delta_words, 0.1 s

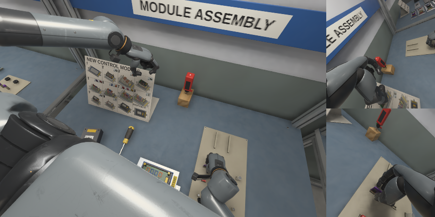R 215 716 158, 0 100 0, 34 0 94, 17, tips 16 30 124, 25 63 125, 6 63 125, -13 40 66. L -76 426 471, 0 100 0, -93 0 -36, 16, tips 18 -24 108, 26 -69 109, 6 -44 75, -13 -40 67. Base. Head 29 56. Camera 1619, 0 83 56, 100 0 0

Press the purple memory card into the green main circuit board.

R right 0 tipaway 0 close 1t500500500i500500500m500500500r500500500 L right 0 open 1t500500500i500501500m500500500r500500500 B500500500 E499500
